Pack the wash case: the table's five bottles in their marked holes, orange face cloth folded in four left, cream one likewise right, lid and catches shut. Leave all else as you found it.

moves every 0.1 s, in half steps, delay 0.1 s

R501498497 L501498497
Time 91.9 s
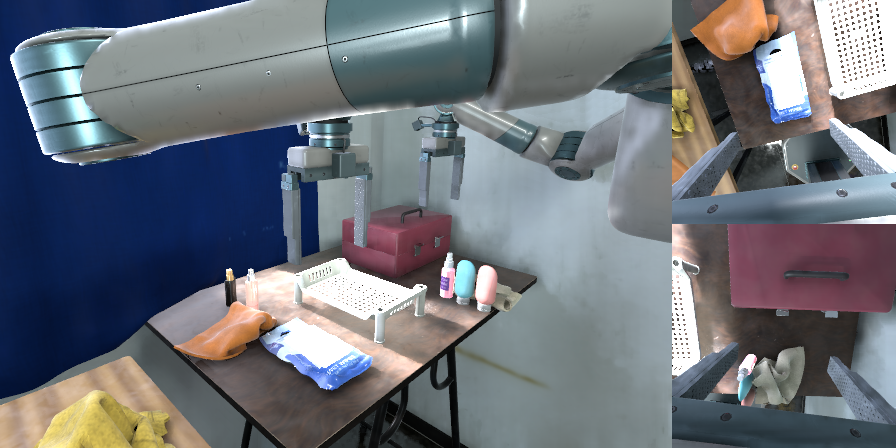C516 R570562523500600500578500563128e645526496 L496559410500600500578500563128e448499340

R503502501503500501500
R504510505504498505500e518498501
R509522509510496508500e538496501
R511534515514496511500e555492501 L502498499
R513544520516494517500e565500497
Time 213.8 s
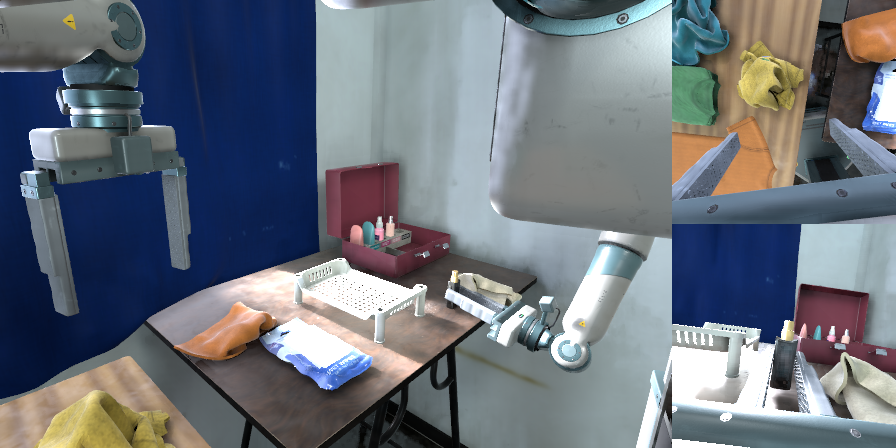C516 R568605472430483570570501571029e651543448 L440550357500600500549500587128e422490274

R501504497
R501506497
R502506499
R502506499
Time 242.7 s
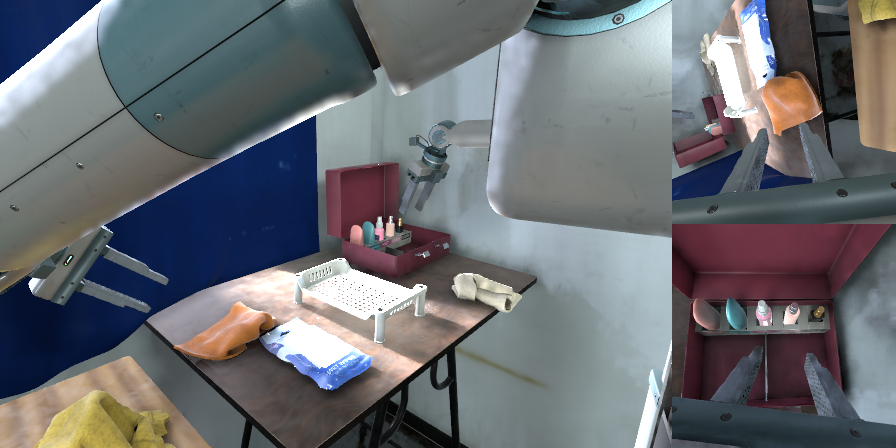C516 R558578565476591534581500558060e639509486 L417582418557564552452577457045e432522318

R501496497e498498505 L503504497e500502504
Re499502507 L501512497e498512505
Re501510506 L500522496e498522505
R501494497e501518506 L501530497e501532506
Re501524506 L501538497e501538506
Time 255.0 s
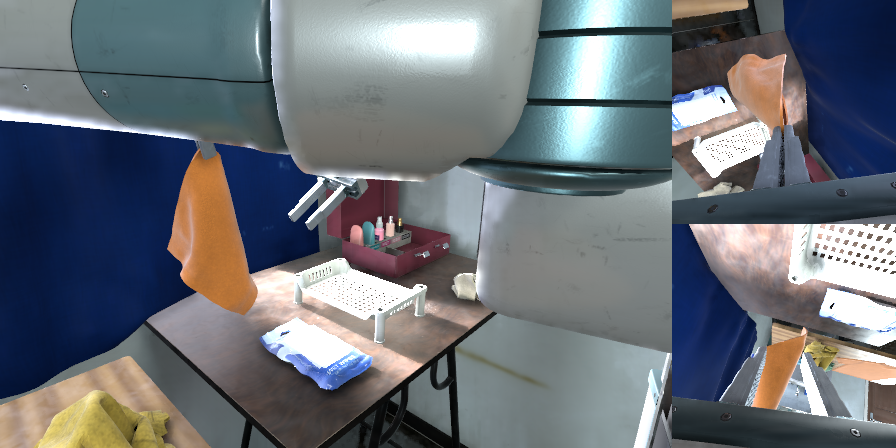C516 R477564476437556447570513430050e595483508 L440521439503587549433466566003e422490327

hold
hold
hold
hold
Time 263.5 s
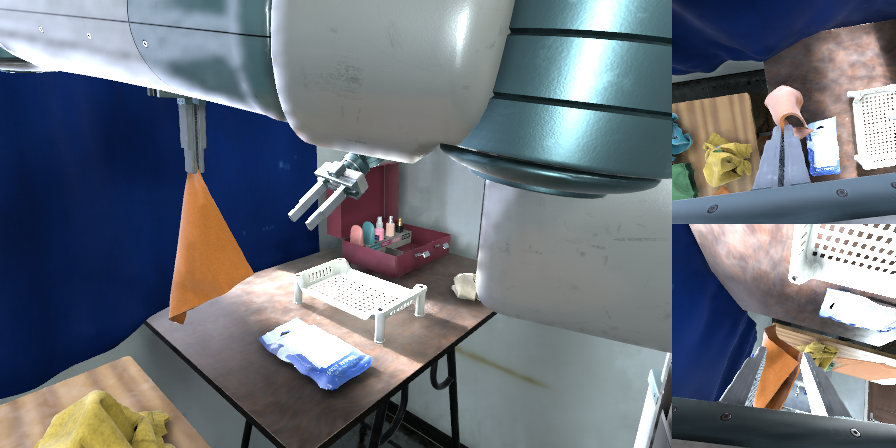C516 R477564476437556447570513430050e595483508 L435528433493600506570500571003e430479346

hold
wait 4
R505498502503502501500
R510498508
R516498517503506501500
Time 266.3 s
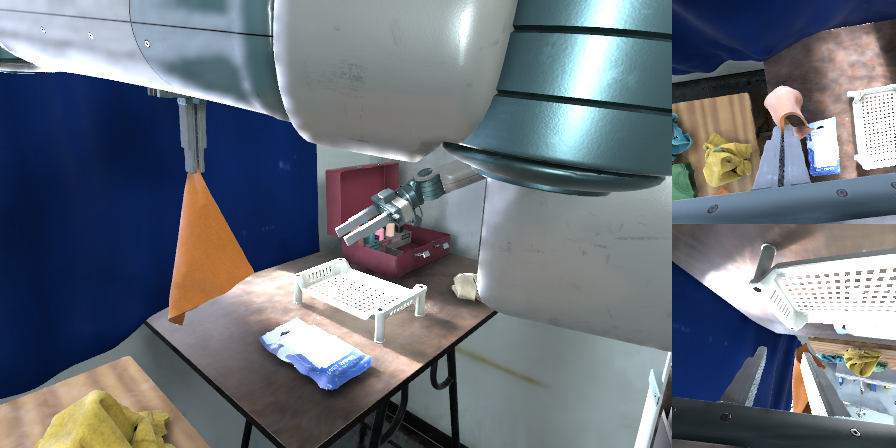C516 R501579491415544472535507406050e635512494 L435528433493600506570500571003e430479346

R447520416482500514500e478606479
R442514410484496514500
R436508406484494514500
R432500403485494515500
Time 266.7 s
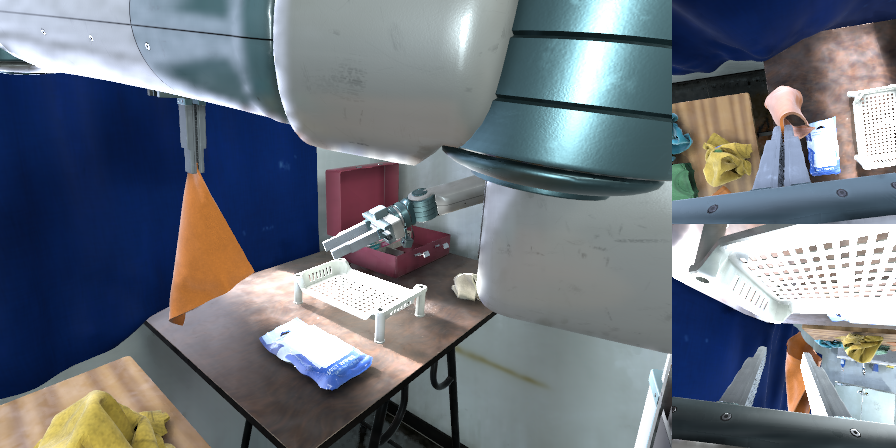C516 R493583478412534468534501406050e633529491 L435529433493600506570500571003e431480346

R432494401487492515500
R433488401487490515500
R437482403489490514500
R441480408490488511500
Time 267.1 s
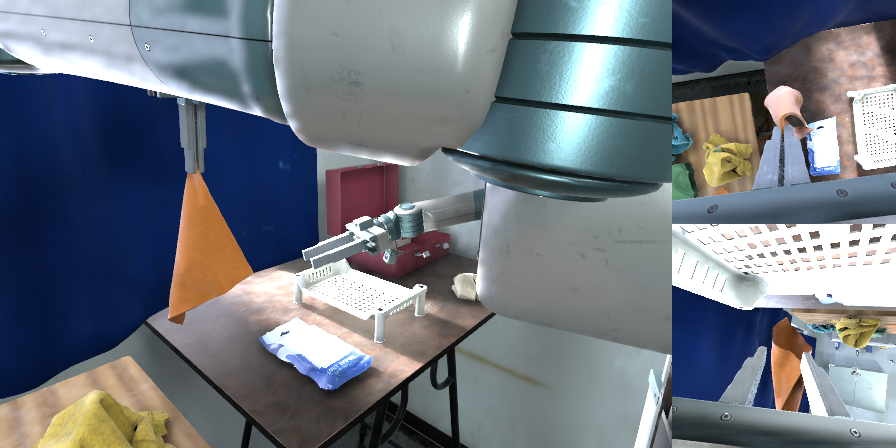C516 R482582462411524461539496408050e625543488 L435528433493600506570500571003e431480346

R446478414492488510500
R451478421493490510500
R459478428495490509500
R466480439497492508500
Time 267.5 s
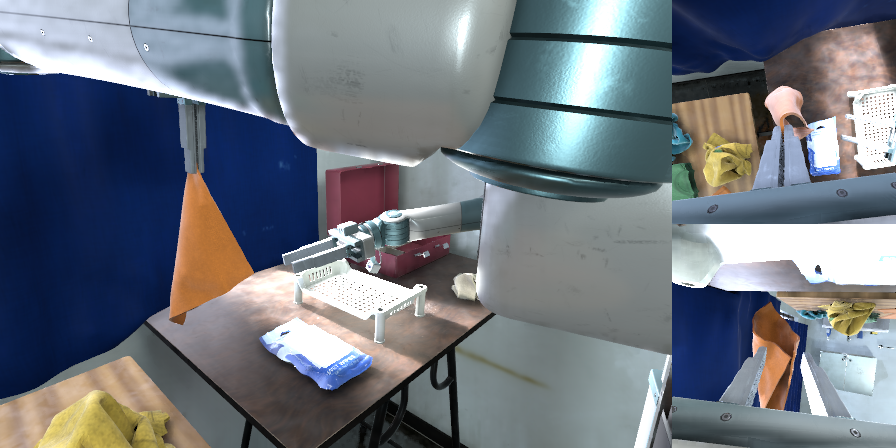C516 R473579449412516455545494411050e616552487 L434528433493600506570500571003e431480346

R473482451496492506500
R481486462
R489490474
R495494485e486500504
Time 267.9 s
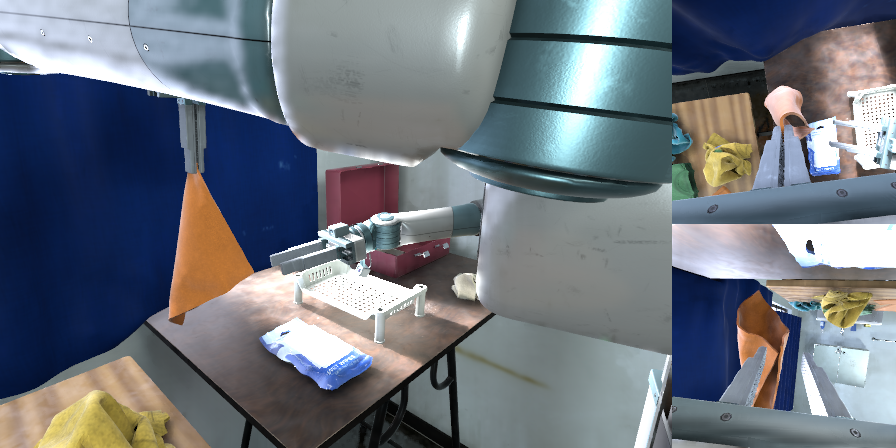C516 R468577442413513452548494412050e610556486 L435528433493600506570500571003e431480346

R499496492e492500501
Re494500501
hold
hold
hold
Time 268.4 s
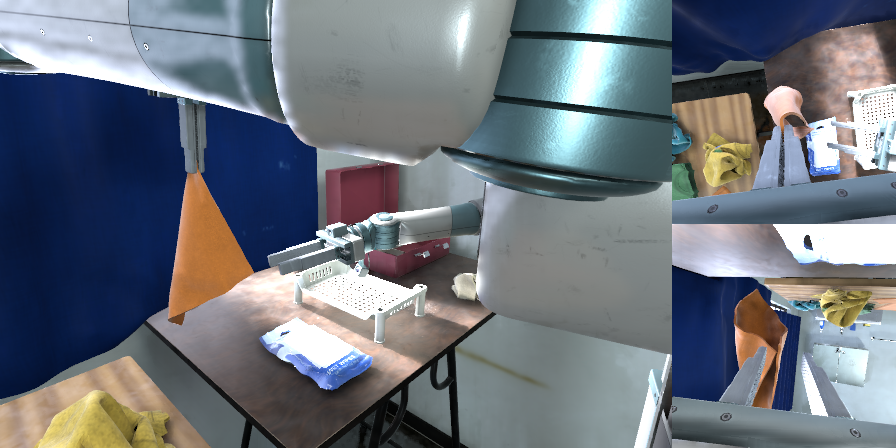C516 R468576440414512451548494413050e609556486 L435528433493600506570500571003e431480346

hold
R495498494501500502503
R487500490501500502495
R477502484500500500496
R469504481500500500497
R463504477
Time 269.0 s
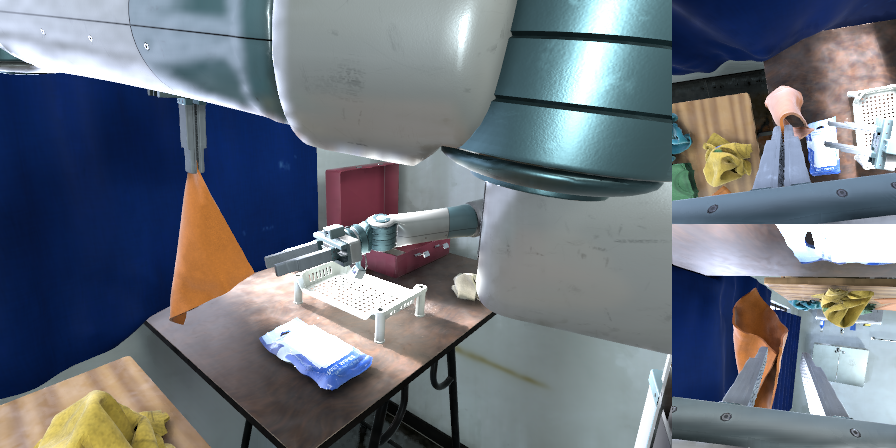C516 R465577439414512451549494413047e607557486 L435528433493600506570500571003e431480346

R459504477 L501498497
R456504476500498500496
R456504476
R459504477500500500500
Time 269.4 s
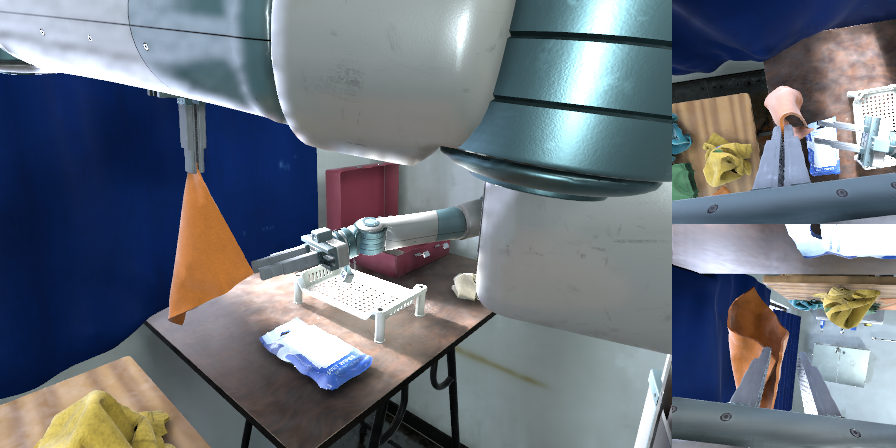C516 R458578435414512451549494413037e600558487 L435528433493600506570500571003e431480346

R464504479500500500496
R472502482
R479502487
hold
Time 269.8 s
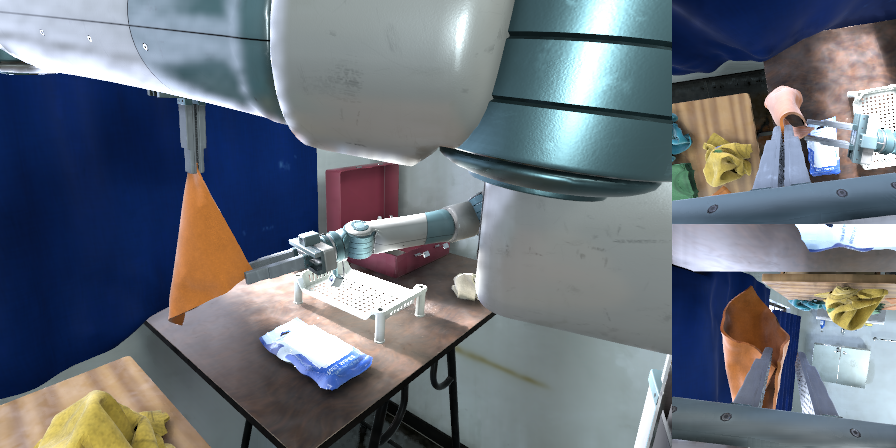C516 R453579432414511451549494413033e593560487 L434528433493600506570500571003e431480346

hold
R498498496
hold
hold
hold
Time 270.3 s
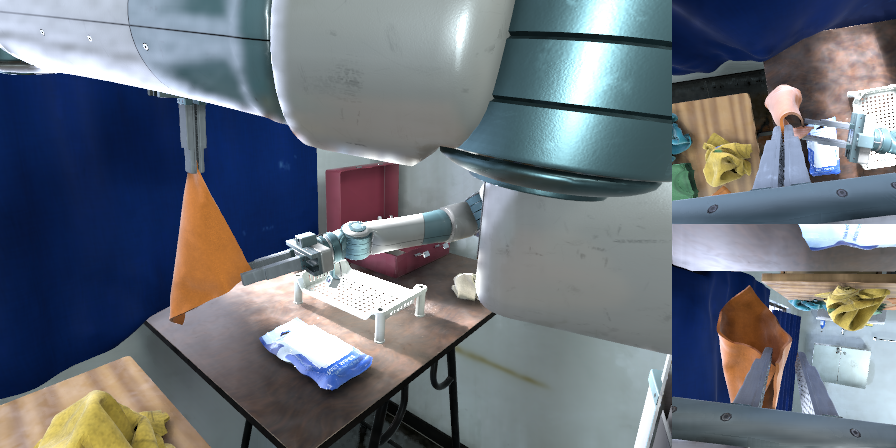C516 R451579432414511451549494413033e591560487 L435528433493600506570500571003e431480346

hold
hold
hold
hold
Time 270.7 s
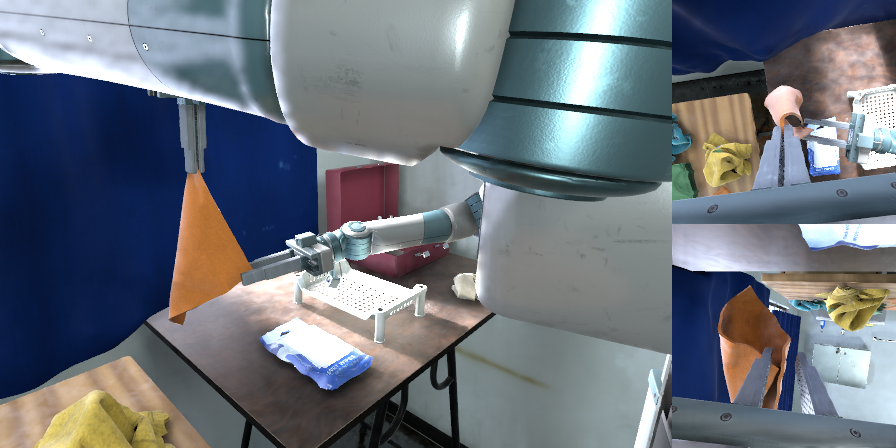C516 R451579432414512451549494413033e591560487 L435528433493600506570500571003e431480346

hold
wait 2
R501498497500500500466
hold
hold
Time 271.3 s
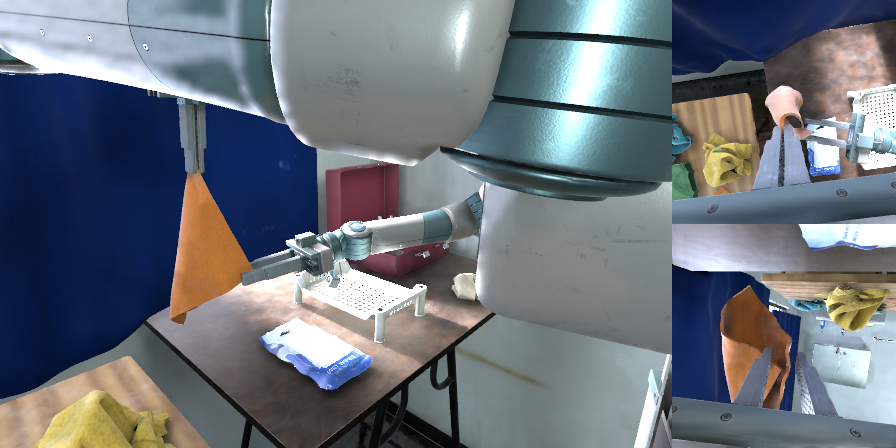C516 R451579432414512451549494413033e591560487 L435528433493600506570500571003e431480346

hold
hold
hold
hold
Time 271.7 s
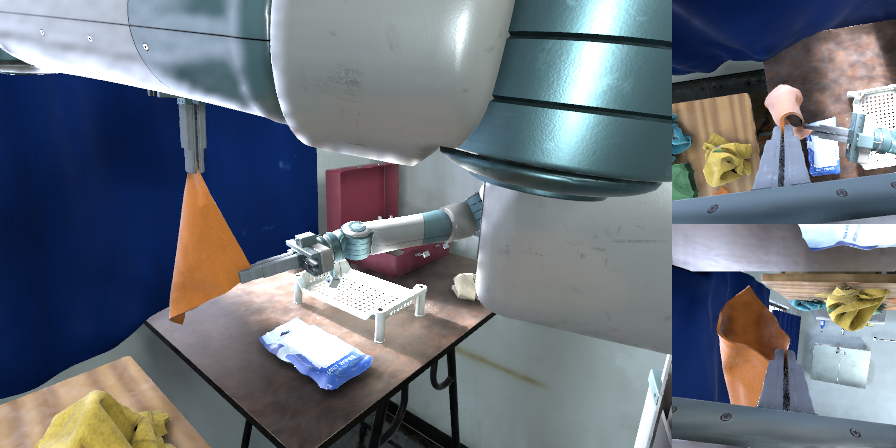C516 R451579432414511451549494413003e591560487 L435528433493600506570500571003e431480346

hold
hold
hold
hold
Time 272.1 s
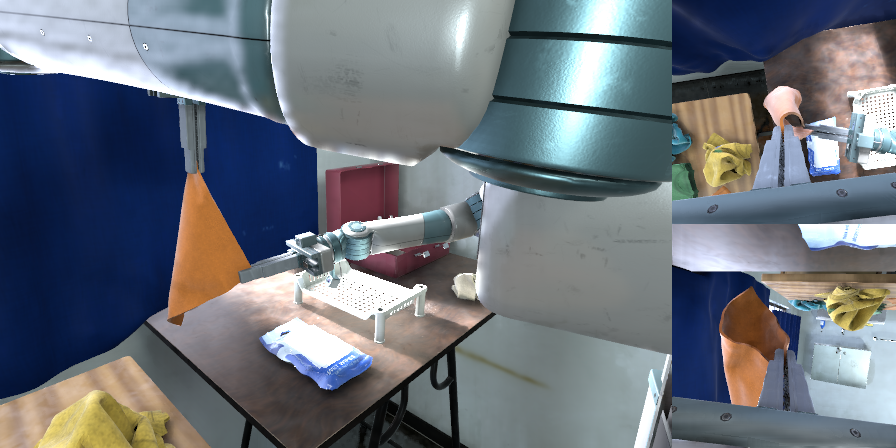C516 R451579432414511451549494413003e591560487 L435528433493600506570500571003e431480346

hold
hold
hold
hold
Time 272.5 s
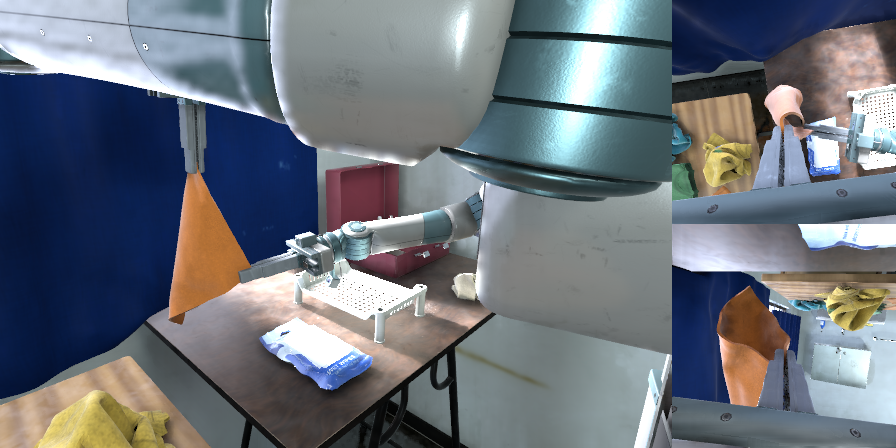C516 R451579432414511451549494413003e591560487 L435528433493600506570500571003e431480346

hold
hold
hold
hold
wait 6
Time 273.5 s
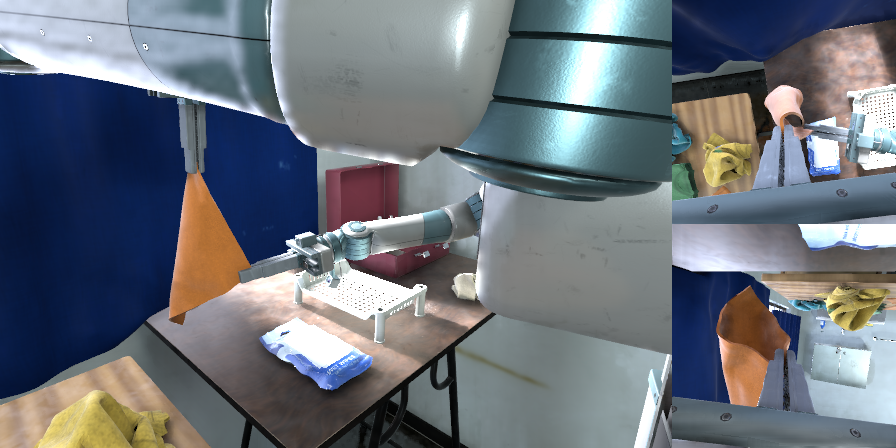C516 R451579432414511451549494413003e591560487 L435528433493600506570500571003e431480346

hold
hold
hold
R504494498504500498500 L499496494500496496500
R505488502505498496500 L498494490501490493500
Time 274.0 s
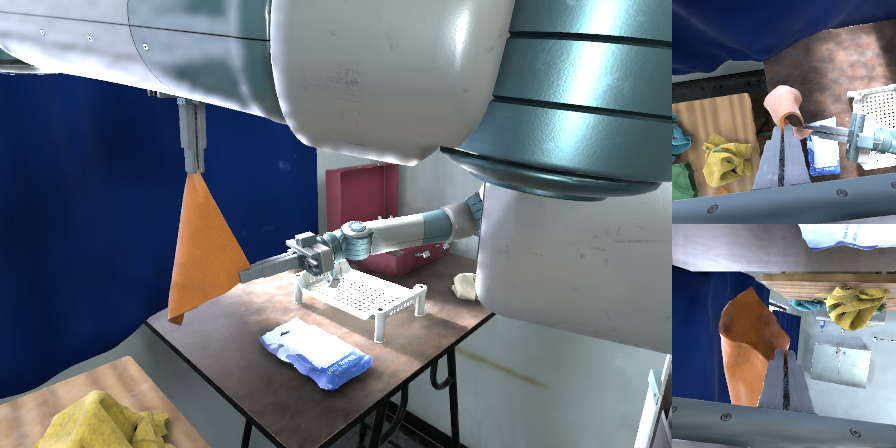C516 R451579432414512451549494413003e591560487 L435528433493600506570500571003e431480346

R510482507509496491500 L494492487501484488500
R512476512510496489500 L493492484502480486500
R516474517514496487500 L492490482501476482500
R517472519516496486500 L494490481502474479500
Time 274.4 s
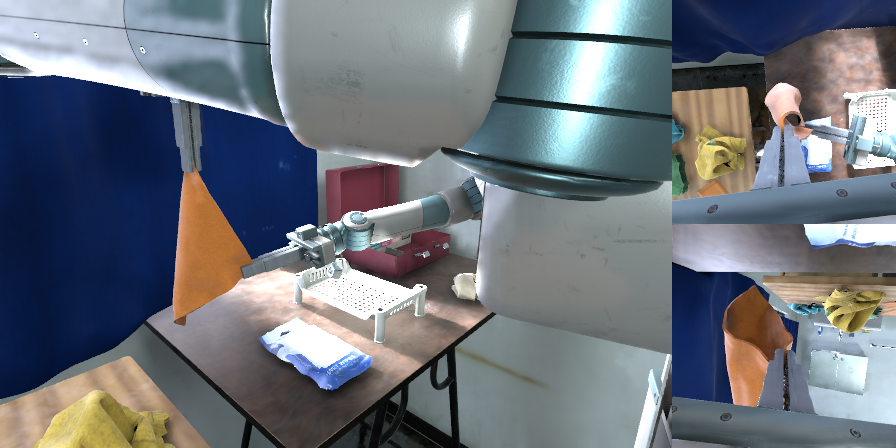C516 R453577433415517450550496413003e589551493 L434528431499600507563495577003e430480344

R517472519516494486500 L494490481502472479500
R516472517513494485500 L494492481503474481500
R515472515513496485500 L494494481503474481500
R515472513513496485500 L496496482503474481500
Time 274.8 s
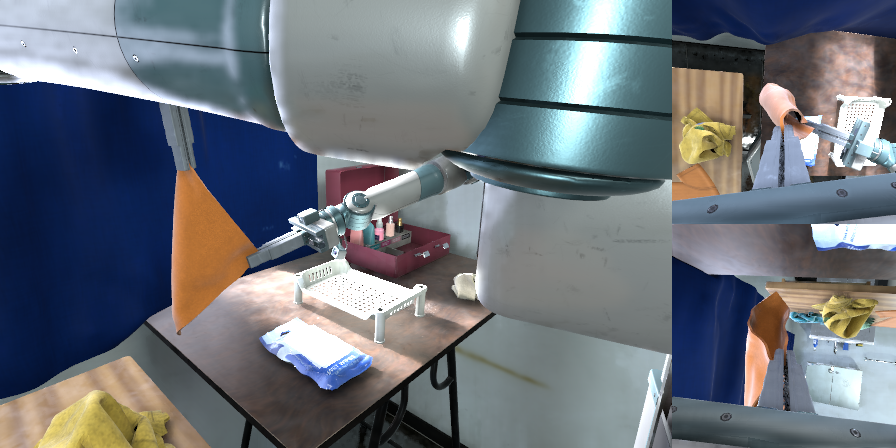C516 R455573437418527450552499415003e585530503 L432526429509599508550488586003e428482341

R515472513514496487500 L494496483501474482500
R514472516516496486500 L494498483503474481500
R514472516515494485500 L494498483503474481500
R514470518517494484500 L497500484502472479500
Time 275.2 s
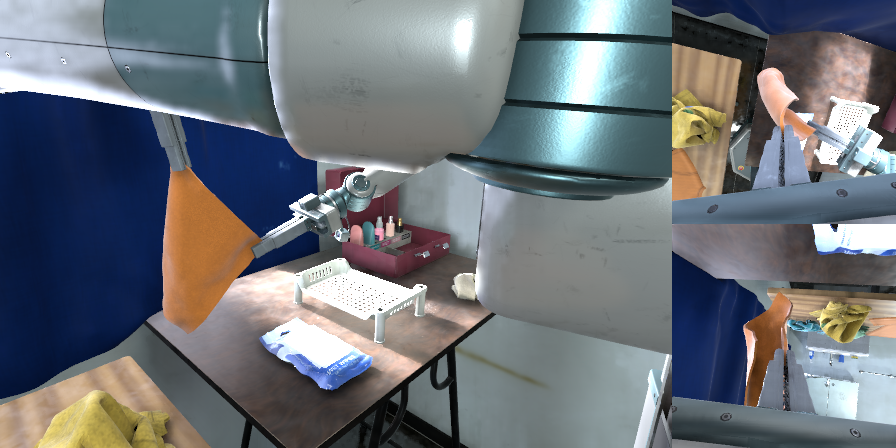C516 R457568439421537450554501416003e580510508 L431526427518598511536483592003e426484338

R514470518517494484500 L496500482502470479500
R515470515517494484500 L497502484503470477500
R514470516517494484500 L497504484504470479500
R514470516517494484500 L497506484503470477500
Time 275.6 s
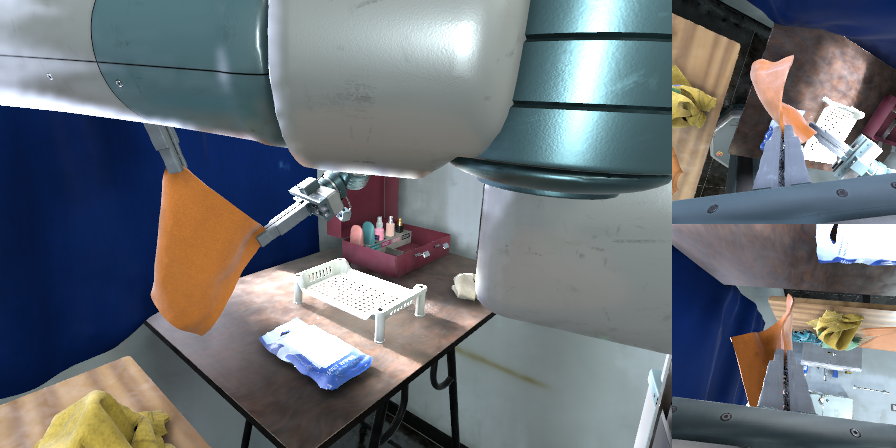C516 R460564443427547452557503418003e575491508 L431527425527595516518479596003e424487334

R514472516517496484500 L497510484503468477500
R514472516517496484500 L498512486503468477500
R512474517517496484500 L498510486503468477500
R511474515517494484500 L499512487502470479500
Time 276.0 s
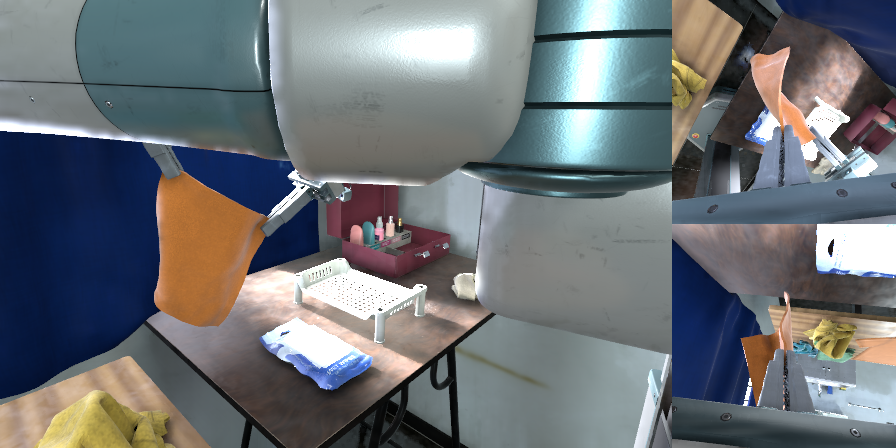C516 R462560446432558454559505419003e572475506 L430529423536591523498476597003e422492328

R511476515517494484500 L499514487502470479500
R511476515517494484500e483446481 L500518489502470479500
R509476516517496484500e486452482 L499518487503470477500
R508478514517496484500 L500520489503470477500
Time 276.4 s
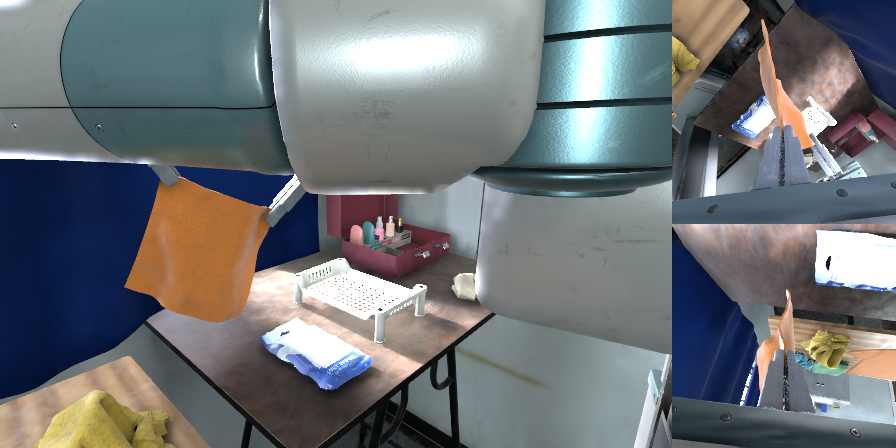C516 R463556449439567458562507422003e570463503 L429531421542586530479477595003e421497322

R508478514517494484500 L499522487503470477500
R508478512517494484500 L502524490503470477500
R508480512517494484500e483470486 L502524490503468477500
R507480510517494484500e481474487 L503524492503468477500
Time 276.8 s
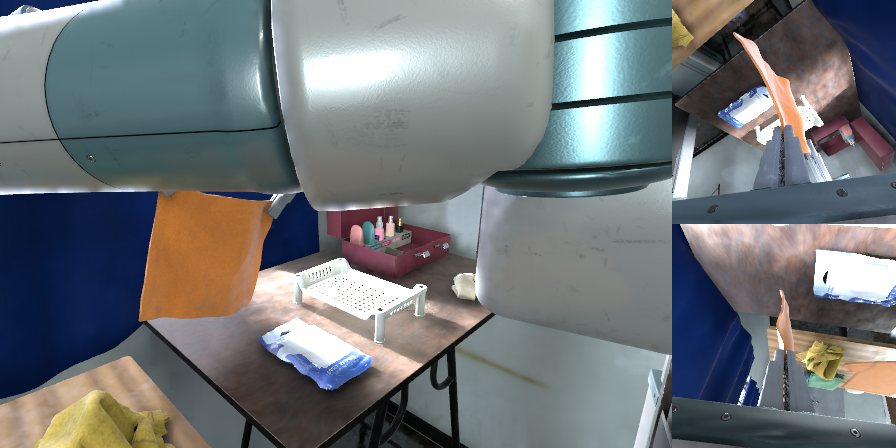C516 R464553451447576463565508424003e568456500 L429535420547580539461480590003e420504315

R507480510517494484500e482480488 L503526492504468479500
R505480511517494484500e479482487 L504528494504470479500
R505480511517496484500e479484487 L504528494504470479500
R504480509515496485500e477486488 L505526496502472479500
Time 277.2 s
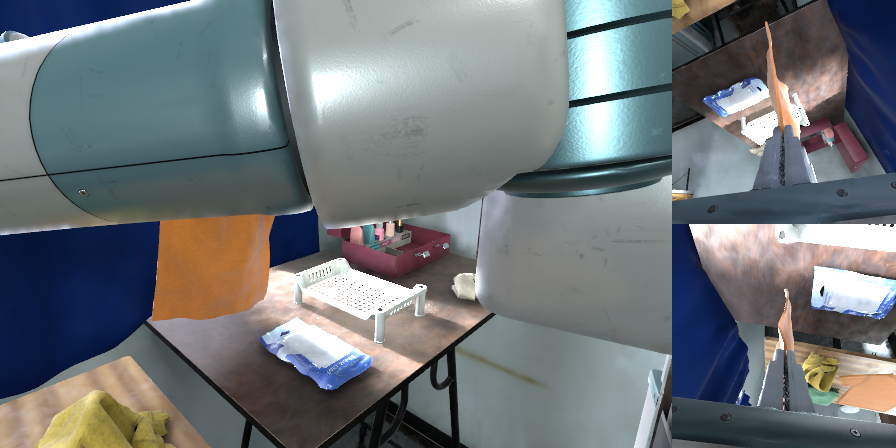C516 R465550453456584469568509427003e566451498 L430540419548573548444484581003e419511308

R503482507514496487500e478490490 L503524497502474479500
R504484505511496491500e480496496 L504520498502478484500
R503490503509496491500e484504498 L504516498501484488500
Re487506501 L504508498501490493500
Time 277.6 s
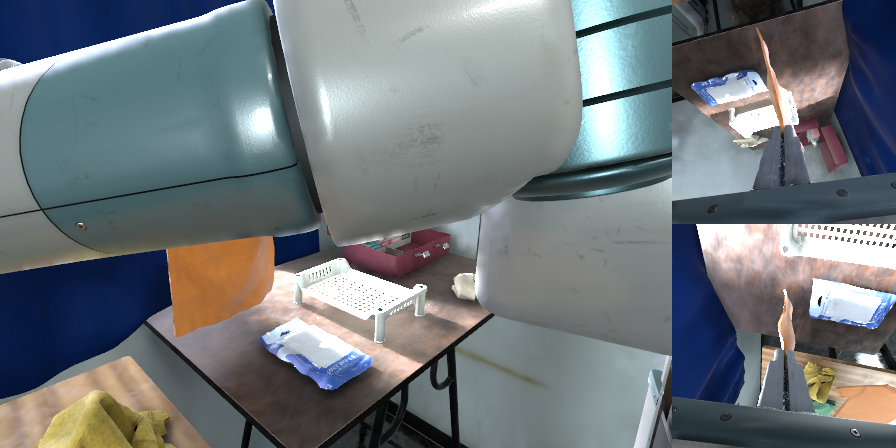C516 R466547455462589474570509429003e564449496 L430544419548568555431490572003e420517302

hold
R502496499
hold
hold
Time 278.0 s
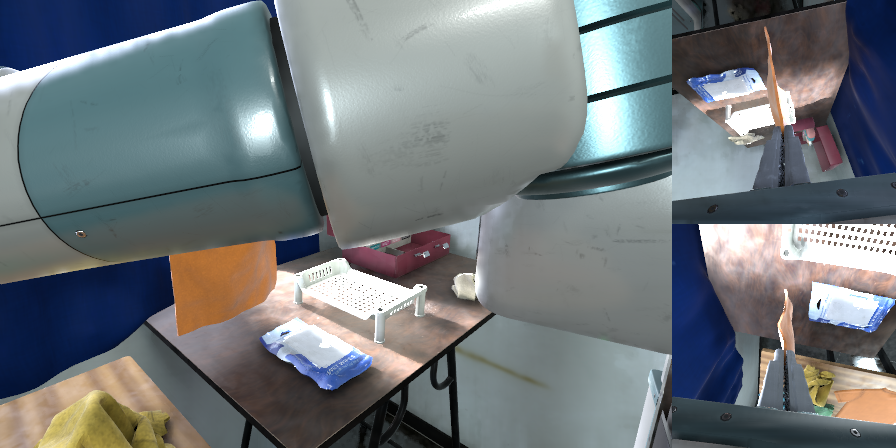C516 R466547455464590475571509430003e563449496 L430545419548566557429491570003e420518300

hold
hold
hold
hold
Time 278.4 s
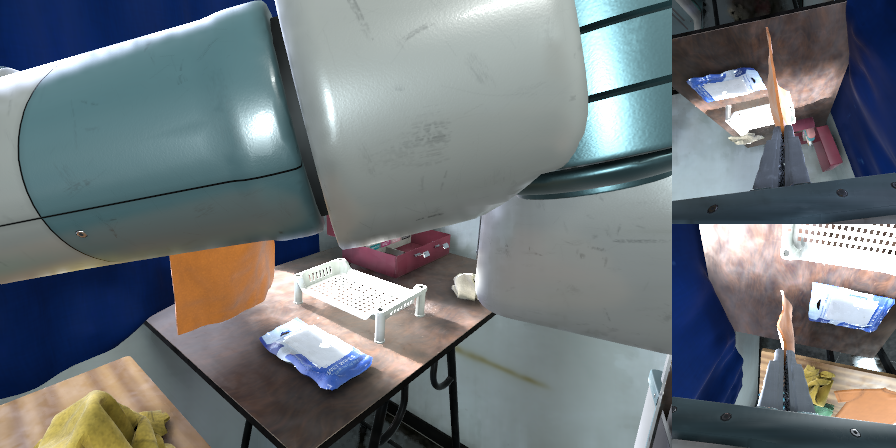C516 R466547455464590475571509430003e563449496 L430545419548566557429491570003e420518300

hold
hold
hold
hold
